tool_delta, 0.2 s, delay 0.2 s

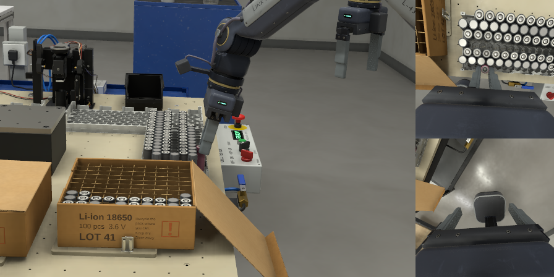R 311 251 1309, 0 100 0, 68 0 73, 110. L 15 410 1246, -23 97 -1, -4 0 100, 17. Camera 480, 1 30 95, 100 -5 0

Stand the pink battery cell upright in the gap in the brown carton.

R500500500500500500500 L504500485500500500483
